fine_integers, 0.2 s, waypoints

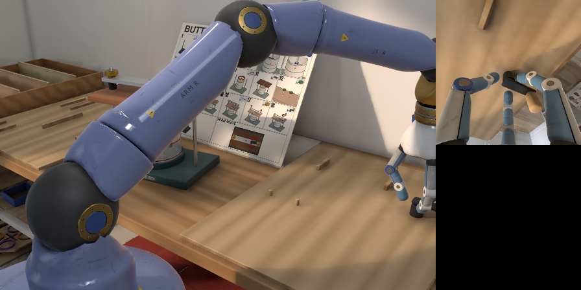R 581 -270 43, 0 0 -100, 0 -100 0, 36, tips 0 -27 146, 22 13 145, -22 13 146. Base. Camera -228 -477 475, 71 59 -39, 64 -77 -1
58064,-26981,4306,31409,73,-18,3590,0,-2651,14608,2214,1308,14549,-2230,1262,14581,0,0,0

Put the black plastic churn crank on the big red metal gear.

57998,-27044,3279,31411,127,-20,2352,0,-1951,14408,1314,808,14249,-1330,762,14281,9,-4,-4
